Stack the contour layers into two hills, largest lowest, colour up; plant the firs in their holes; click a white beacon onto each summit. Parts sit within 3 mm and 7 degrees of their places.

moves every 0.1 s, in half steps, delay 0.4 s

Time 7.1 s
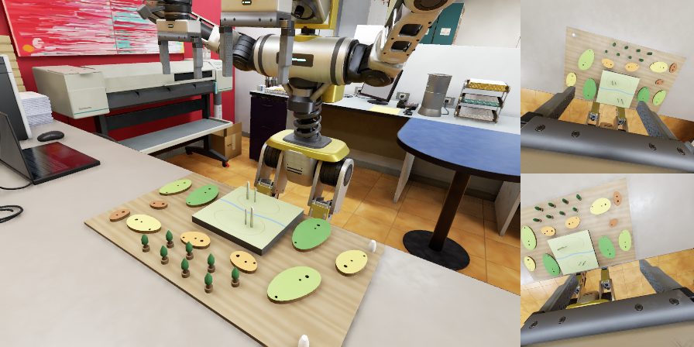C526 R449529449500600500418500558110e419487514 L497521383500600500418500557110e568478386

R510598508500594500500e494516502
R511602509500600500500e491522497
R511602509500600500497e490524490
R510602508500600500500e490526485
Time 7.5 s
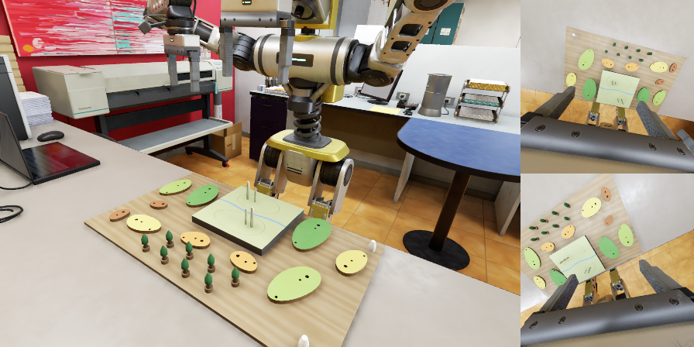C526 R450539450500600500441500581107e418489514 L497521383500600500418500557110e568478386

R510600508498600501500e491530480
R511600509498600501500e493530473
R511602509500602500497e491544472
R513602508499602498500e490562475
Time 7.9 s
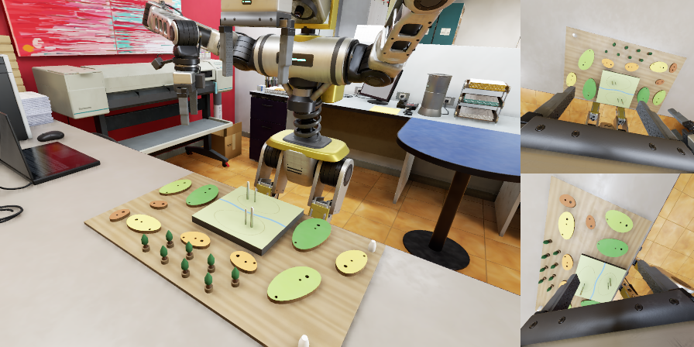C526 R452561451500600501510499600104e416494513 L497521383500600500418500557110e568478386

R512600506498600501500e491576480 L500500500
R510596508498596501500
R508592509500590500500
R506576505500576500500
